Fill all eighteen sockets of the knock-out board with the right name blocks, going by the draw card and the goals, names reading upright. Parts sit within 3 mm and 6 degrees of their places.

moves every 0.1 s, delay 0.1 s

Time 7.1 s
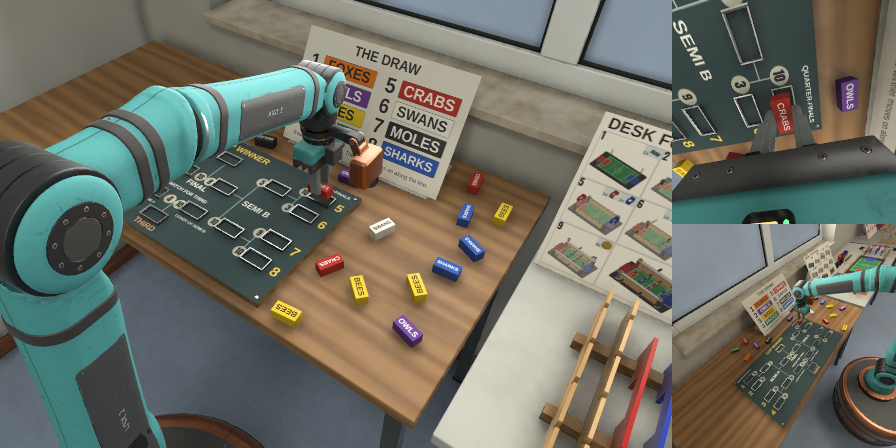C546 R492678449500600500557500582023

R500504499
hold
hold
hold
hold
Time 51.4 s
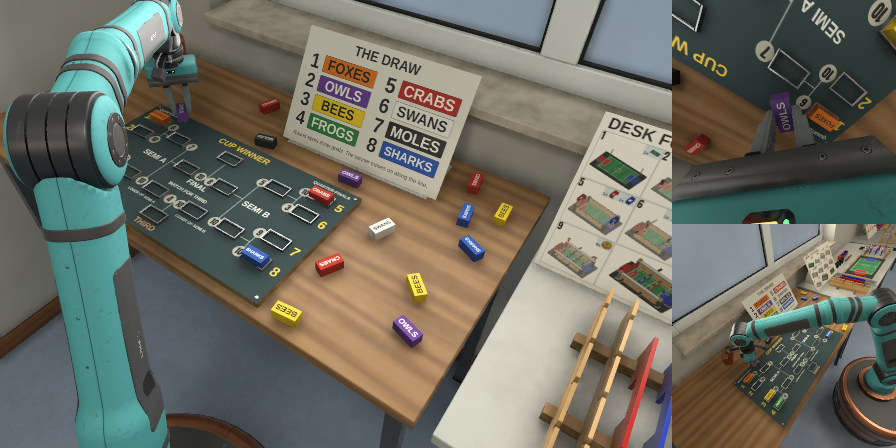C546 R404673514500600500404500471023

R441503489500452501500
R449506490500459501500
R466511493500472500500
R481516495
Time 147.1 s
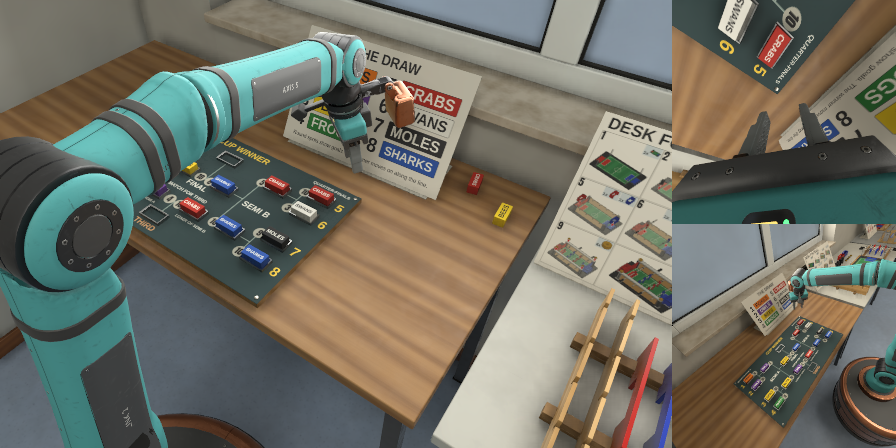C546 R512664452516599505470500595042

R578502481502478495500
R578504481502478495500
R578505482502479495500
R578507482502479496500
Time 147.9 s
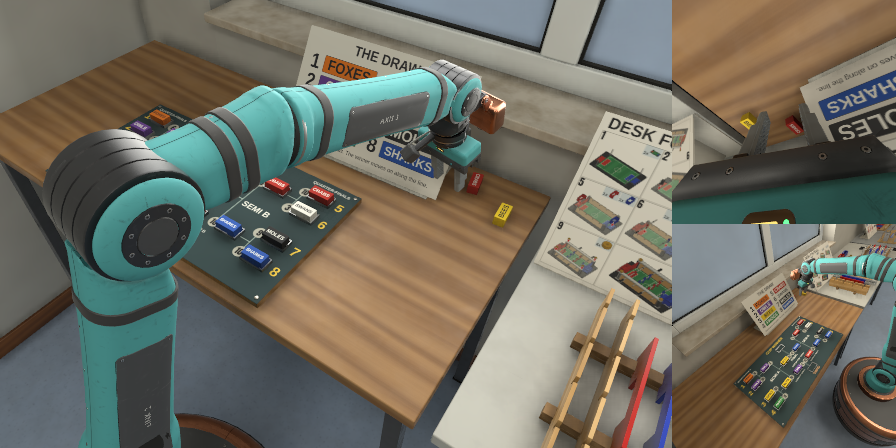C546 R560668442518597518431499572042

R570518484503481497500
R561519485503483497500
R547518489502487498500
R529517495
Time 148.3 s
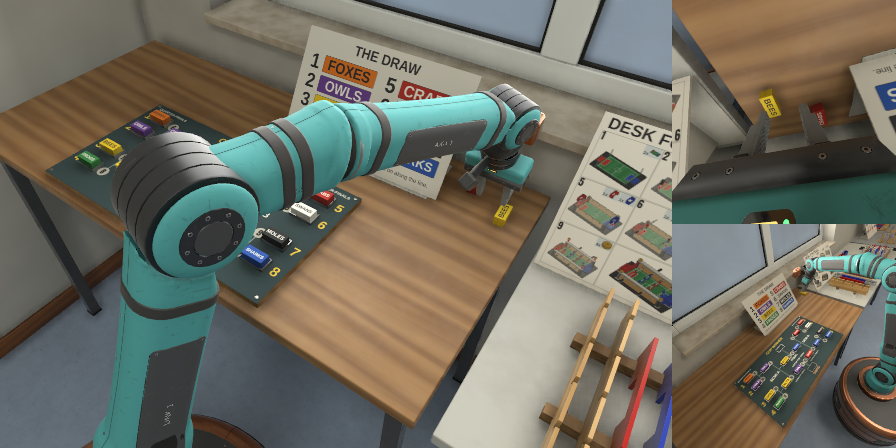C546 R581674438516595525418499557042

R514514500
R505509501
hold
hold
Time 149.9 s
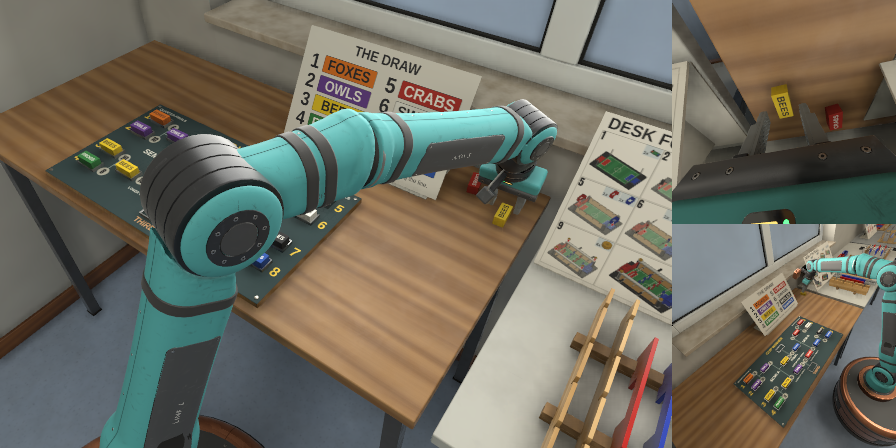C546 R587680438516595526415500553042

R503518506
R501510503
hold
hold
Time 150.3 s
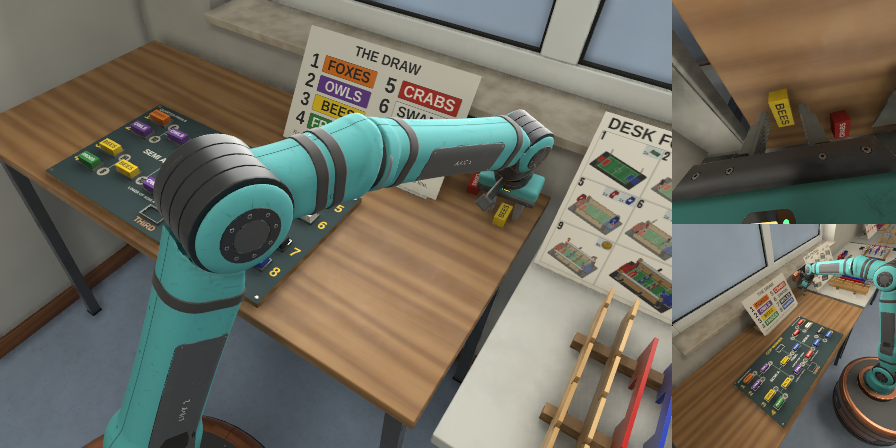C546 R588686440516595526415500553042

hold
hold
R499499500501501500460
R499498500501501500460
R499498499500500500462
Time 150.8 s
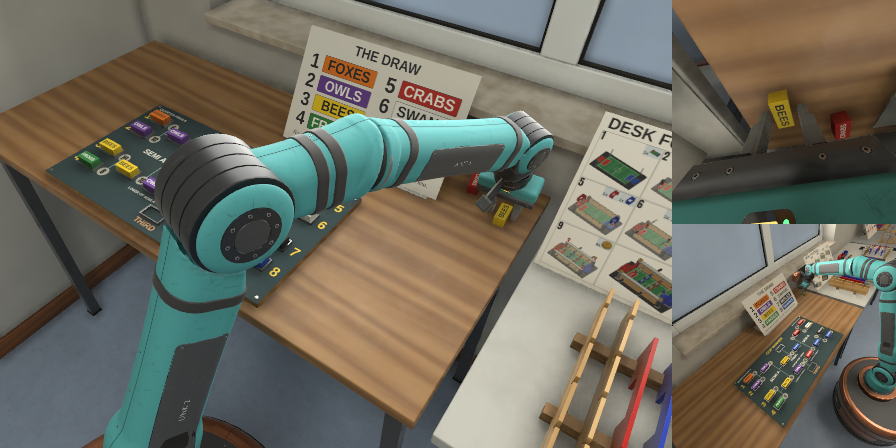C546 R588686440516595526415500553027

hold
R498491498
R496479494
R488470493500504499500
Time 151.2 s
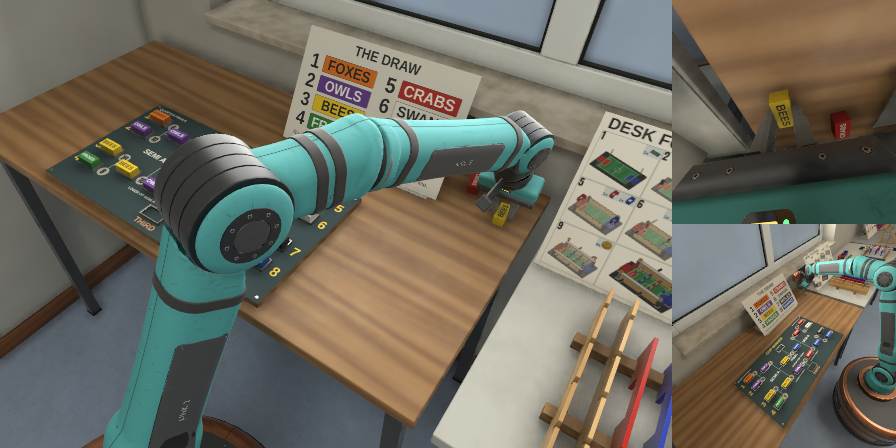C546 R587685440516595526415500553023

R477470493500511499500
R464475497500518499500
R453481502500523500500
R445484506500525500500
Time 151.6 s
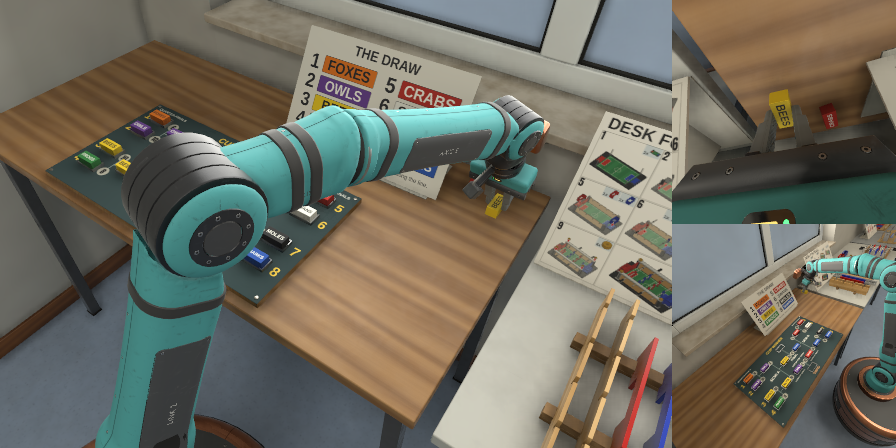C546 R581677438520595524422500563023

R440486508500527500500
R436488511500527500500
R434489514500527500500
R431491517500527500500
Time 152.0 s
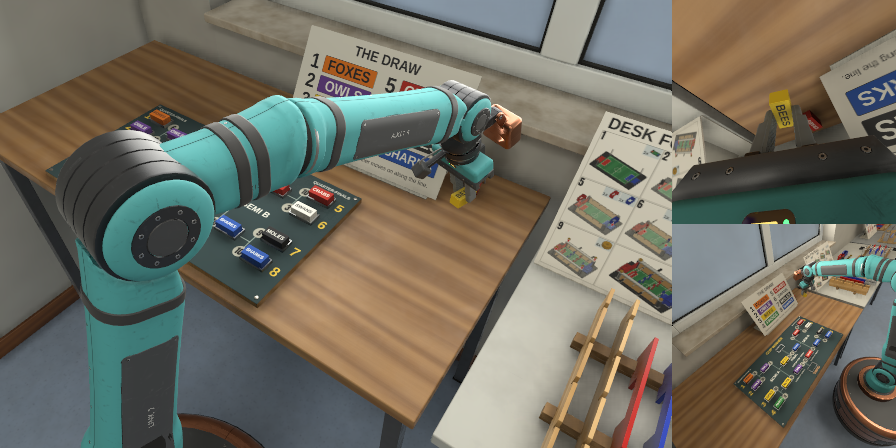C546 R563673440526595518443500582023

R429493519500527500500
R427493521500528500500
R426495522500527500500
R425495523500527501500
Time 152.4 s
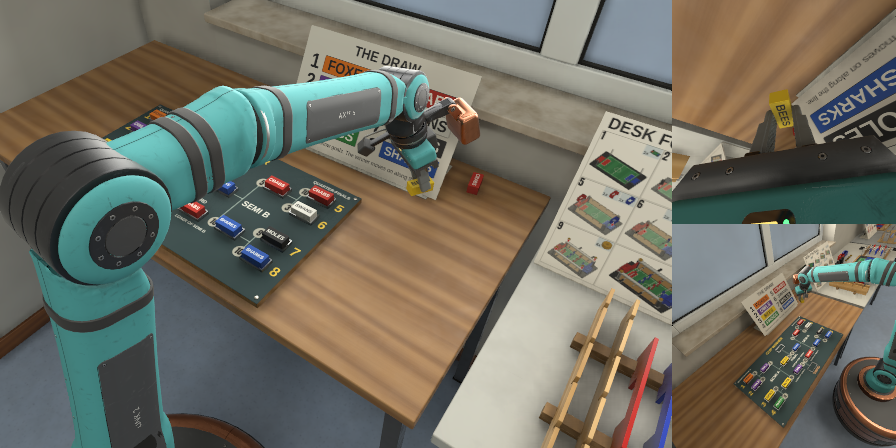C546 R541671446530595510469500595023

R424496524500526501500
R424497525500526501500
R425497526500526500500
R425497527500526500500
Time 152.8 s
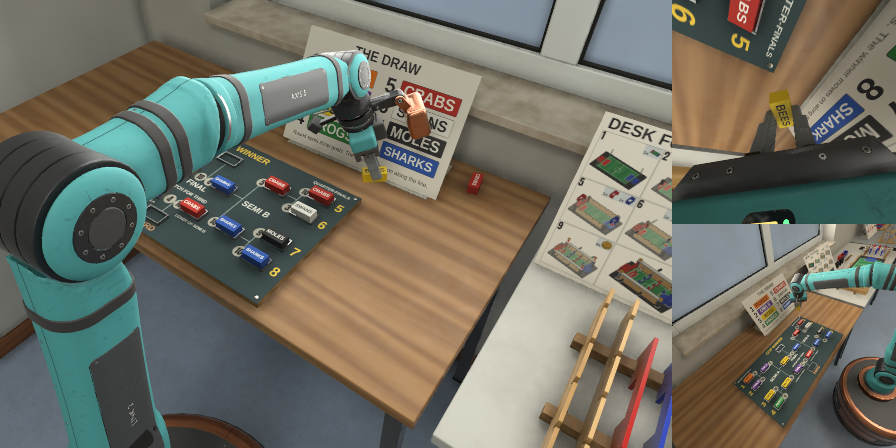C546 R518670454531595501496500600023

R424497527500526501500
R424498527500525501500
R424499527500525501500
R424500527500525501500
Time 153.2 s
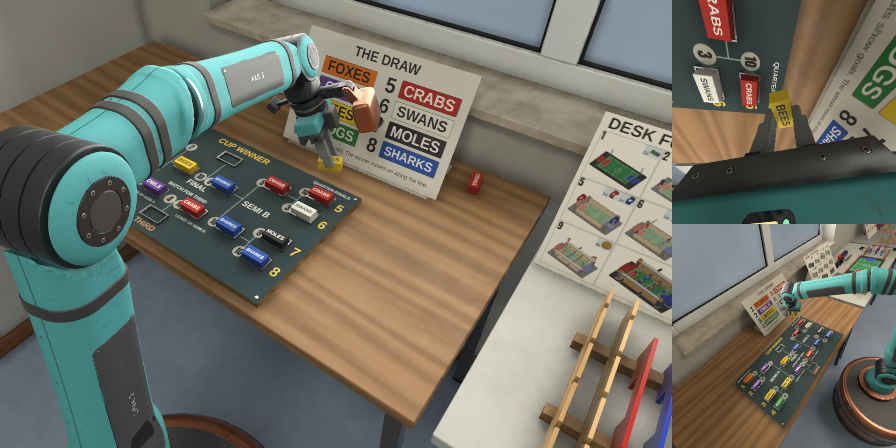C546 R495670462531595493523500597023

R424500527500525501500
R424501527500524501500
R424503527500521501500
R424505527500516501500
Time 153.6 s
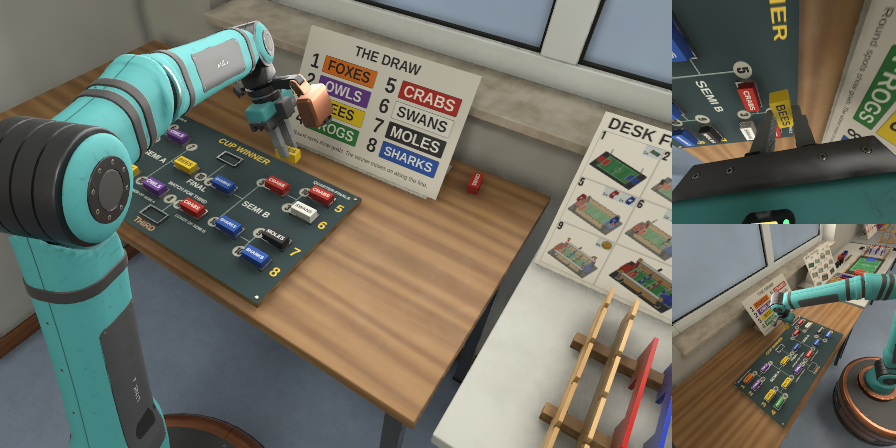C546 R472670470528595485548500588023

R424507526500510501500
R429508525
R436509522
R451512516
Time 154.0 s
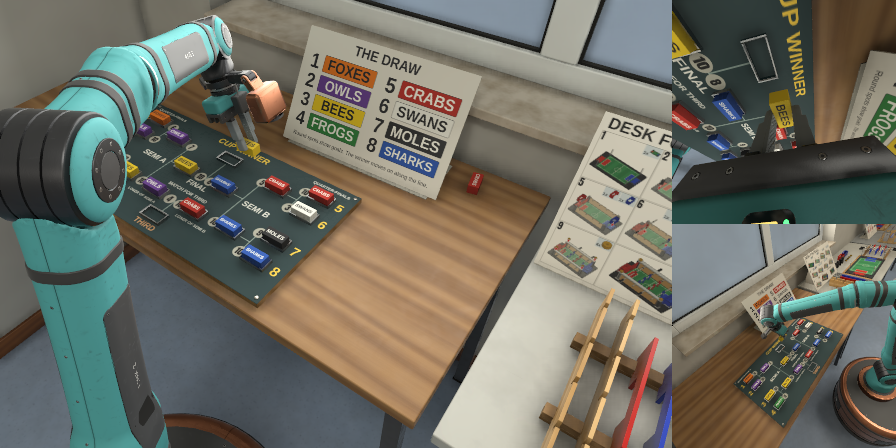C546 R449672478527595482557499582023

R470516510
R486517504
R495515501
R499510499
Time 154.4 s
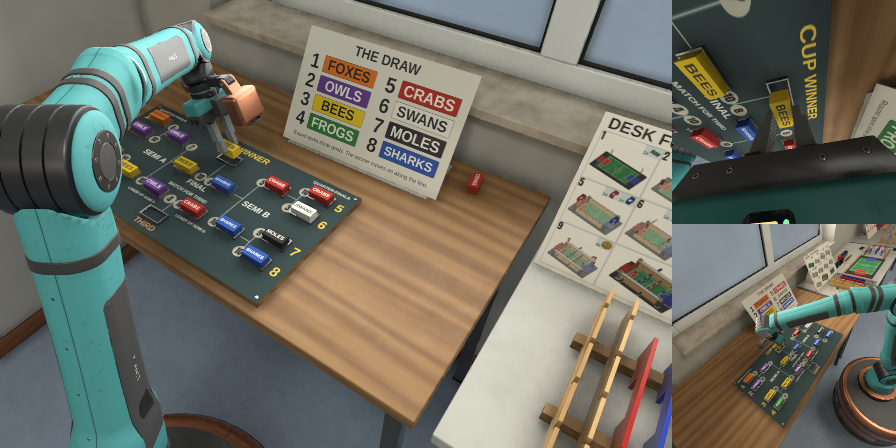C546 R440677482526595482558500582023

R500505499
hold
hold
hold
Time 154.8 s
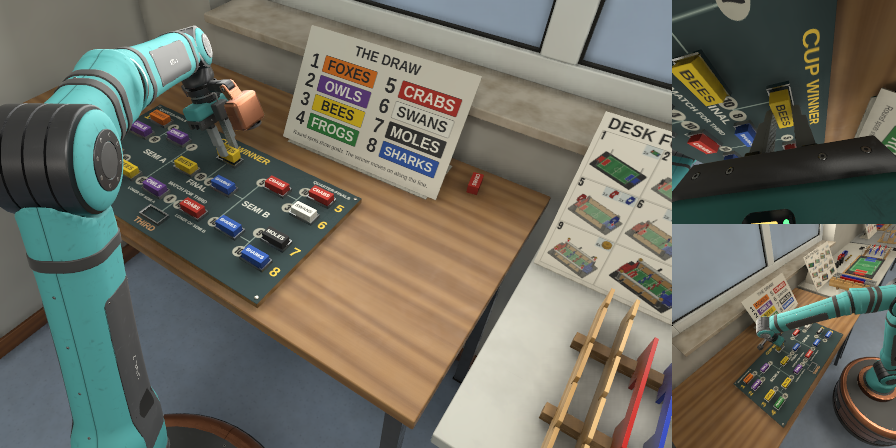C546 R439679482526595482558500582023

hold
hold
hold
R501498498
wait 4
R500505498
R500511498
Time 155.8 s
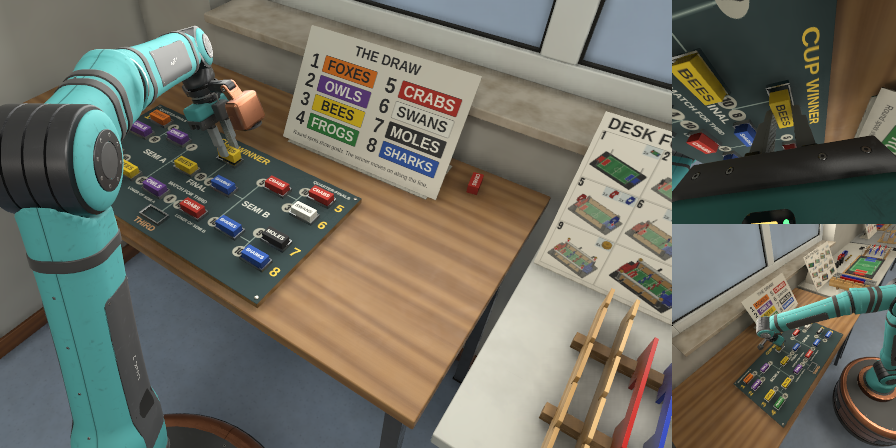C546 R440679482526595482558500582023

R500512498
hold
R501505498
hold
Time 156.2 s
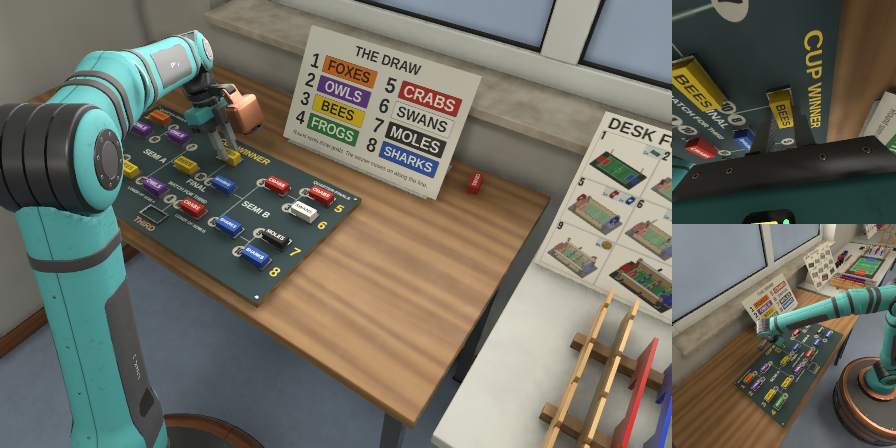C546 R439682482526595482558500582023

R501500498500500500500
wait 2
R501500498500500499540
R501500498500500499540
R501499498500500500534
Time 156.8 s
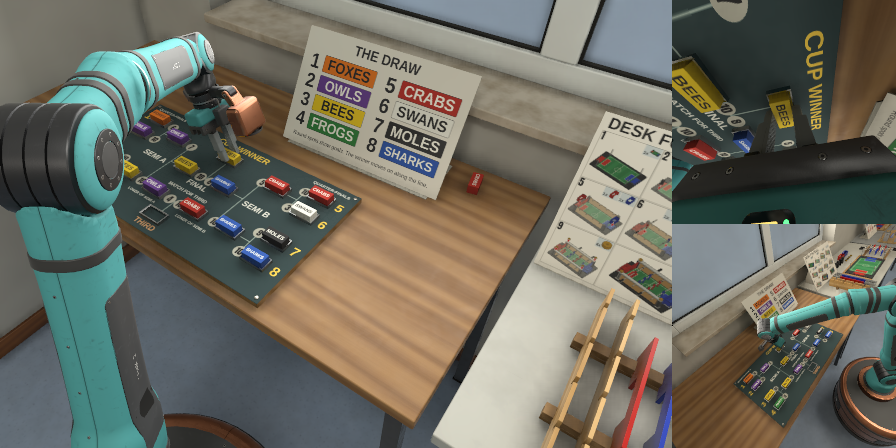C546 R440683482525595482558500582033

R500498499500500500500
R500496499
R500488499
R501478497
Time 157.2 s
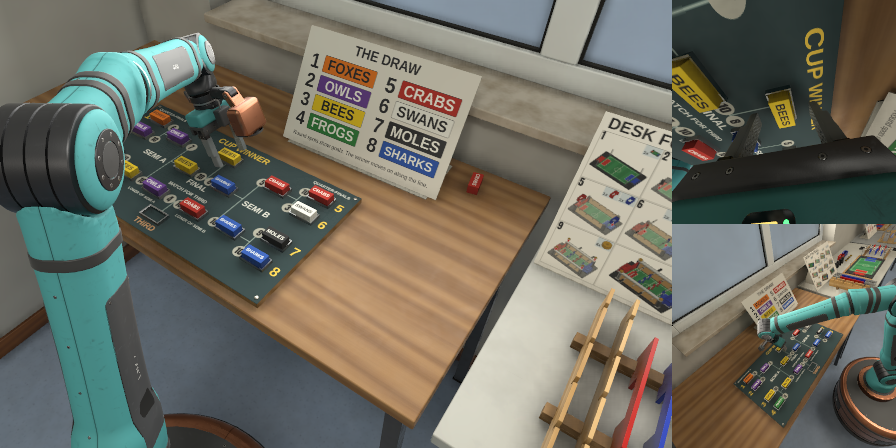C546 R440683481525595482558500582067

R505473487
R513475476
R530482467
R548488462
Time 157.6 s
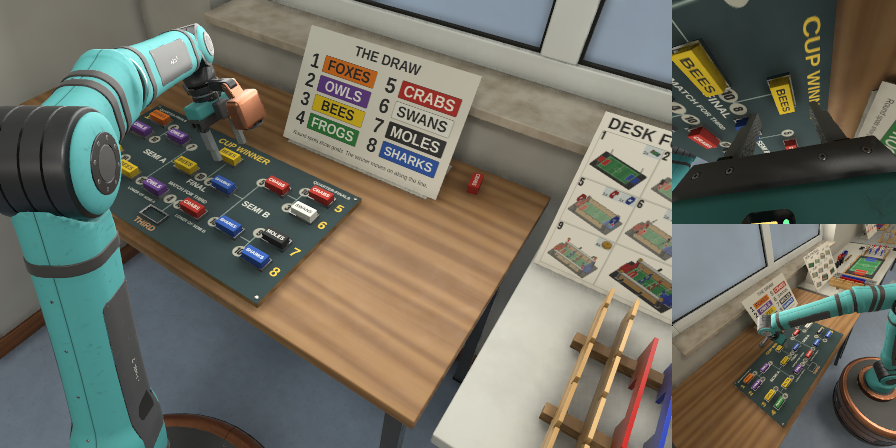C546 R441677479525595482558500582067

R561492462
R568495462
R571496464
R572497465
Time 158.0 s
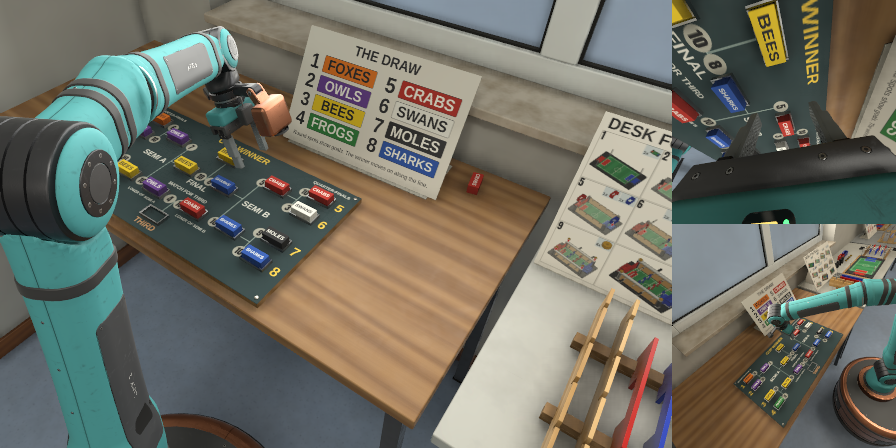C546 R457674468525595482558500582067

R573497467
R573498468501501500500
R573498471505506505500
R572499473509512511500
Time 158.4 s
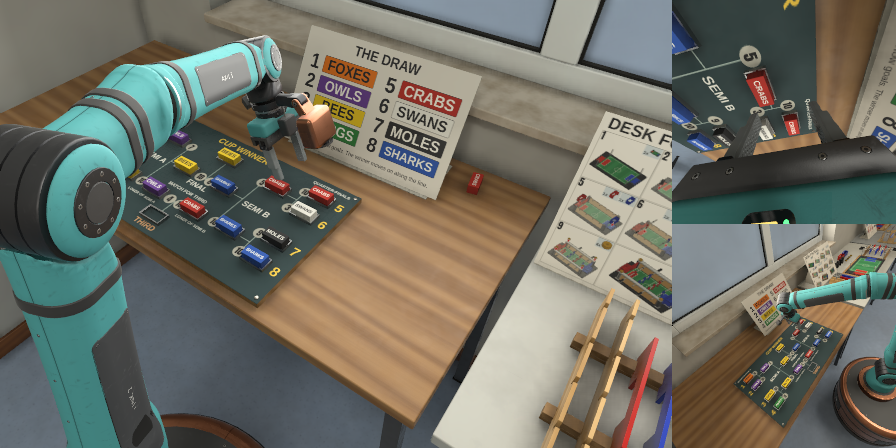C546 R479673458524595482558500582067

R571499475514518516500
R571499477518522518500
R571498480521523518500
R572497482523524518500
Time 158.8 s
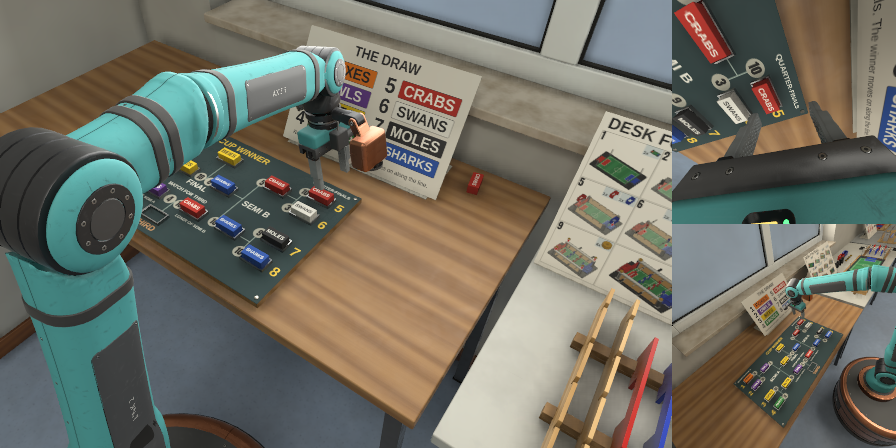C546 R501674451508599491569501572067

R573497485524524517500
R574497487525524515500
R574497490525524513500
R573496492524522511500
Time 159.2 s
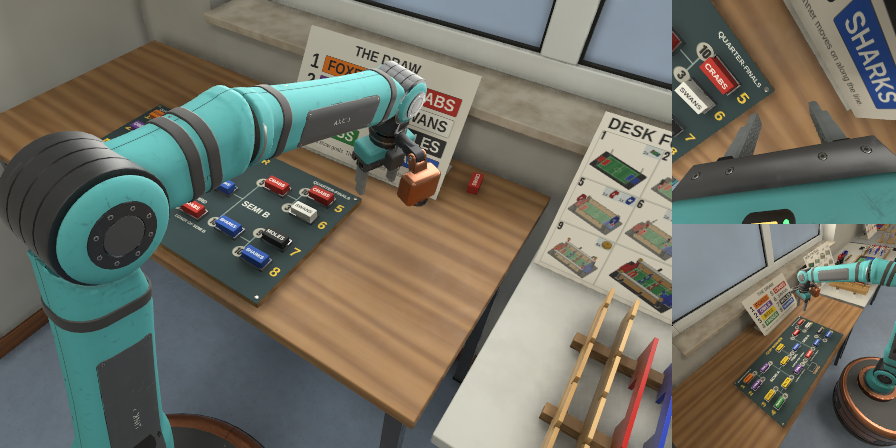C546 R523673447490598516585501552067

R575497494518516507500
R577498496
R578500500
R577502506
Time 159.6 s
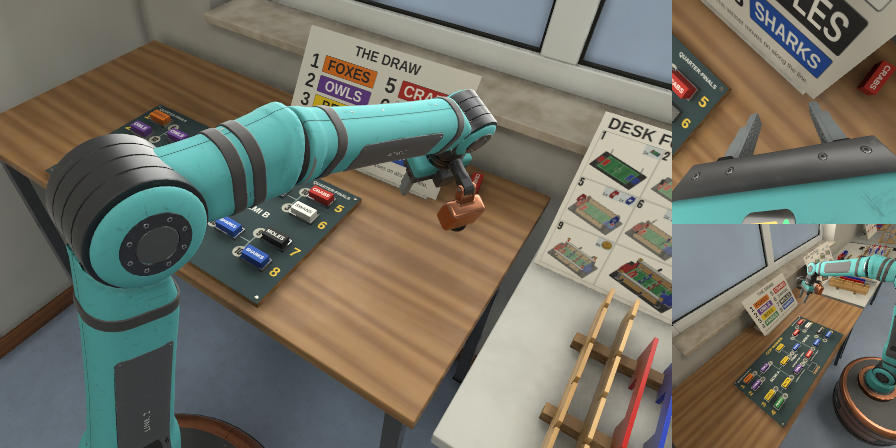C546 R546673445485591538594501535067

R574503517
R568505528500501500500
R553506538
R537507542
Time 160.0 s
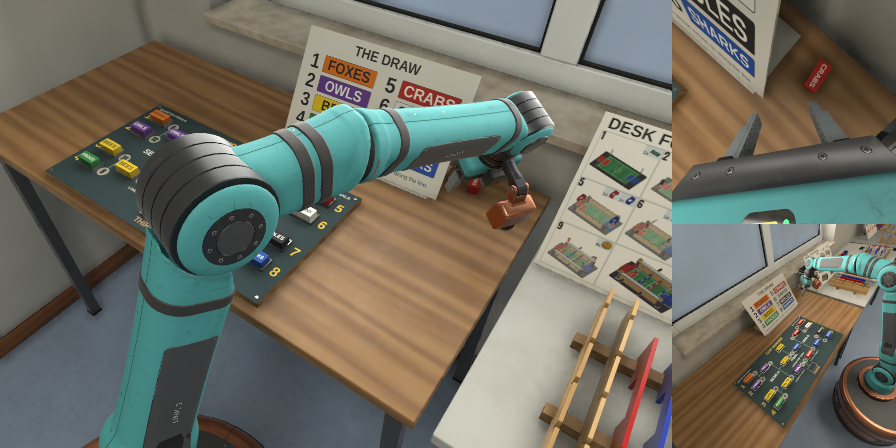C546 R569674449485591539594500534067

R519509535
R507511524
R501510512
hold
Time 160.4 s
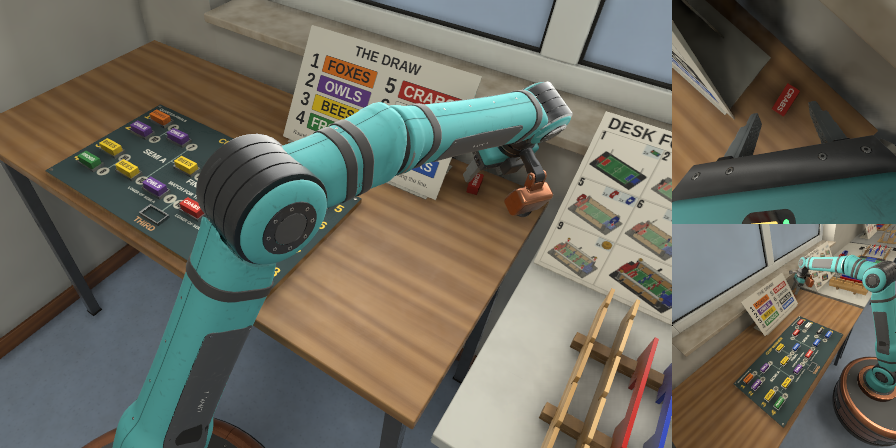C546 R579677460485591539594501533067

hold
hold
hold
R499499500
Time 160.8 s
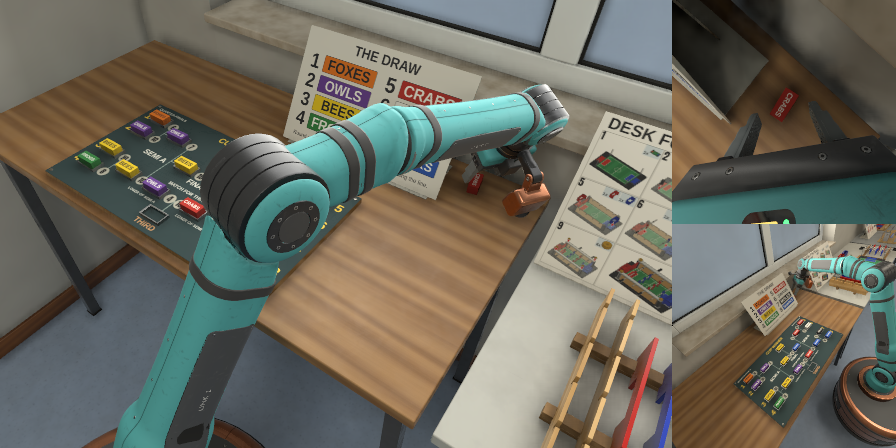C546 R579679461486591540594501533067

hold
hold
R498499500
R498499501
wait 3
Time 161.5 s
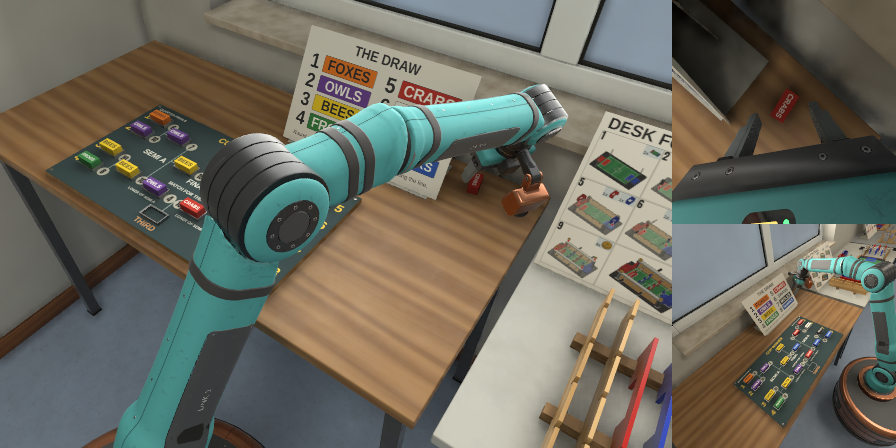C546 R579679462486591540594500533067

R497508505500499500500
R496517509
R495521511
R496518509500499499500
R497510505
